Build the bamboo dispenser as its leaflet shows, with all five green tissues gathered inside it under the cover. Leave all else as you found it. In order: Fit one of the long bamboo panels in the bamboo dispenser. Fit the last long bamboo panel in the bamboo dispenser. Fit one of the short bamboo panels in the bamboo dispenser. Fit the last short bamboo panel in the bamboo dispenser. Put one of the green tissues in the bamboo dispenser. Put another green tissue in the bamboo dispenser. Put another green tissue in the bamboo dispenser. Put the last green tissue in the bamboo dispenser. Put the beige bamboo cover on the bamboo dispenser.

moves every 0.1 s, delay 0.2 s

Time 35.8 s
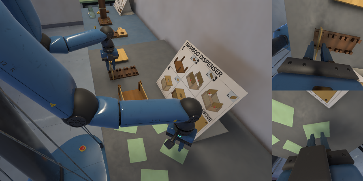C543 R542654330500600500586500449022e465577317 L462651457500600500596500529026e395584414

hold
L500500500500500500474
hold
hold
hold
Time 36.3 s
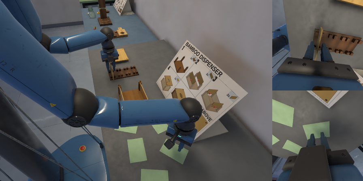C543 R542654330500600500586500449022e465577317 L462652457500600500596500529026e395584414

hold
hold
L499498500
L499492500
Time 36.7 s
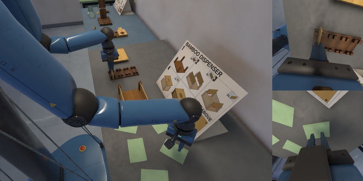C543 R542654330500600500586500449022e465577317 L462652457500600500596500529004e395584414

L500483500
L500473500
L500465499
L502466497500498500500
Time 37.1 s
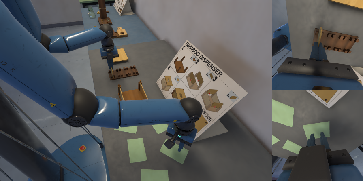C543 R542654330500600500586500449022e465577317 L462647457500600500596500529004e395584414

L504473495500494500500
L507481492500489500500
L510488488500485500500
L512494485500484500500
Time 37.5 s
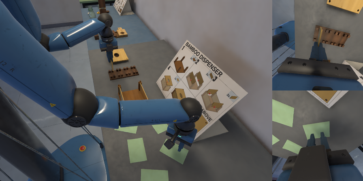C543 R542654330500600500586500449022e465577317 L463633456500600500593500535004e395584414

L512497484499483500500
L512499484499482500500
L512499485500482500500
L512499485500483500500
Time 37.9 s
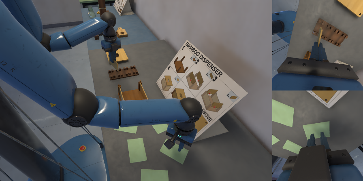C543 R542654330500600500586500449022e465577317 L468631449500600500581500558004e397584414

L512499485500483500500
L511499485500483500500
L511499485499483500500
L512499484499482500500
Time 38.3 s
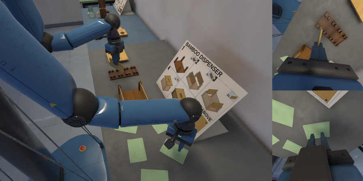C543 R542654330500600500586500449022e465577317 L473631442500600501563500578004e399584415

L512499484500482500500
L512499485500483500500
L512498485500483499500
L512498485500482499500
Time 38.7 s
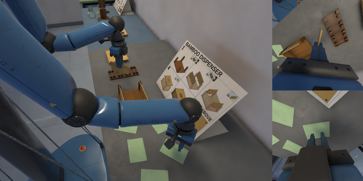C543 R542654330500600500586500449022e465577317 L479630436499600500540500592004e402584415

L512499485500482500500
L512499484499483500500
L512499485499483500500
L511499485500483500500
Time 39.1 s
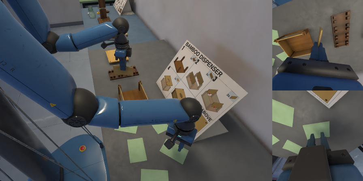C543 R542654330500600500586500449022e465577317 L484630429500600500514500599004e406583415

L511499485500483500500
L511500485500483500500
L510501487500485500500
L507504491500490499500
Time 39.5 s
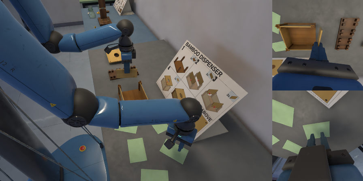C543 R542654330500600500586500449022e465577317 L489630422500600500487500599004e410583414

L505506495500494499500
L502507498
L500505499
L499503500
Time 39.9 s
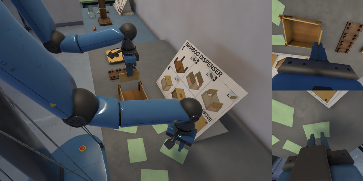C543 R542654330500600500586500449022e465577317 L492632419500600500473500596004e413582414

L499502500
hold
L500500500
hold
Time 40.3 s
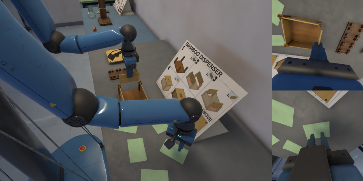C543 R542654330500600500586500449022e465577317 L492633418500600500473500596004e413582414

hold
L500503500
L500506500
L500507500499499500500
L500507500
L500508500500500500500
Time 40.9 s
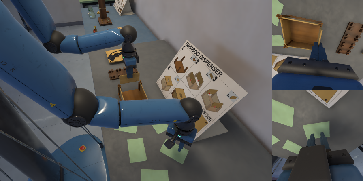C543 R542654330500600500586500449022e465577317 L492635418500600500473500596004e413582414

L500508500
L500509500
L500513500
L499519500
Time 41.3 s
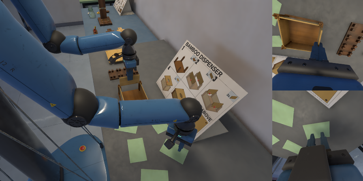C543 R542654330500600500586500449022e465577317 L492638419500600500473500596004e413582414

L499523500
L500521500
L500516500
L500511500
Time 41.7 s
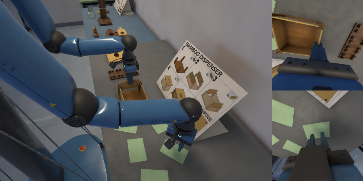C543 R542654330500600500586500449022e465577317 L492647419500600500473500596004e413582414

L500508500
hold
L499502500
hold
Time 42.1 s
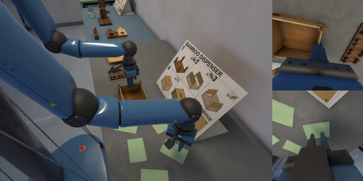C543 R542654330500600500586500449022e465577317 L492652419500600500473500596004e413582414

hold
L499502500500500500514
L499502500500500500510
hold
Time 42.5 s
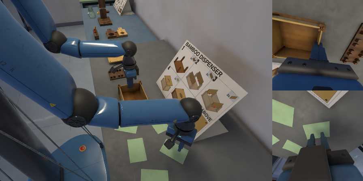C543 R542654330500600500586500449022e465577317 L492652419500600500473500596004e413582414

hold
hold
hold
L500495499
L500488499
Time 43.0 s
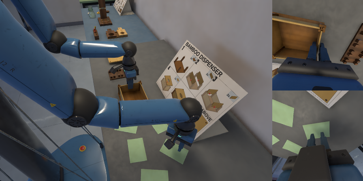C543 R542654330500600500586500449022e465577317 L492653419500600500473500596014e413582414

L500477500
L499466501
L498464506500503500500
L495471513500506500500
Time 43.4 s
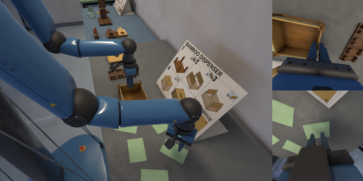C543 R542654330500600500586500449022e465577317 L492647418500600500473500596014e412582414

L491481522500510501540
L487491530500515501540
L485499535500517500540
L484502537500518500540
